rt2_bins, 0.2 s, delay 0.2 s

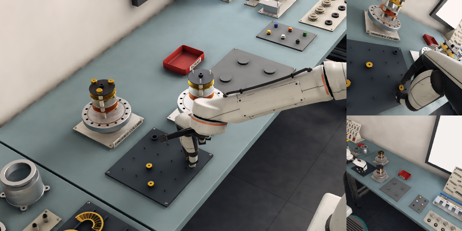R 538 80 24, 0 0 -100, 70 -71 0, 12, tips 22 42 176, 22 89 178, 9 62 105, -14 57 94, -30 56 85. Base. Camera 3 968 1079, 41 -63 -66, -86 -51 -5

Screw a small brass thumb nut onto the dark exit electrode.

0 128 128 128 128 128 128 248 128 129 128 128 125 128 128 128 128 128 128 128 128 128 128 128 128 128
